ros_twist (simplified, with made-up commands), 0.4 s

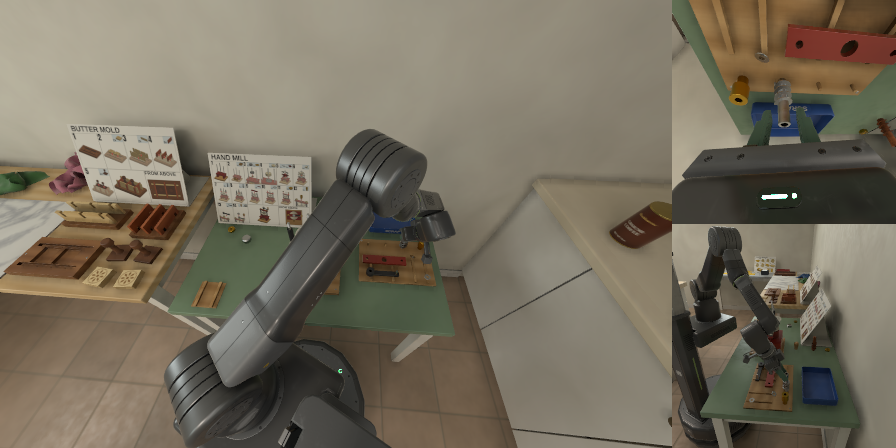R -129 -639 94, 29 -41 -87, 82 57 0, 35. Base. Head -61 50. Camera -135 -71 775, 31 -56 -77, -88 -48 0

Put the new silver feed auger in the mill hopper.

twist: {linear: {x: 0.001, y: 0.001, z: -0.009}, angular: {x: 0.00, y: 0.00, z: 0.00}}
gripper: {position: 0.000}
cmd_vel: {linear: {x: 0.000, y: 0.000}, angular: {z: 0.000}}
head: {pan: 0.00, tilt: 0.00}
